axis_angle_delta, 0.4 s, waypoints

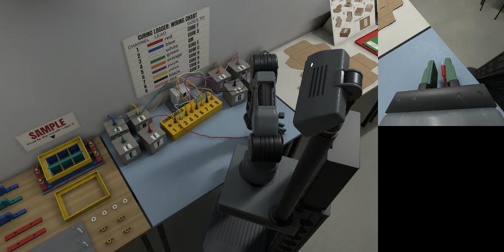R -4 -334 46, -78 -38 -50, -44 90 0, 20. Base. Camera 79 667 1242, 24 -57 -78, -94 -34 -4

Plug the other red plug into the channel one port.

position: 0.2 0.2 -2.1; rotation: 0.01 -0.10 -0.99 0.5
base: 0.0 0.0 0.0
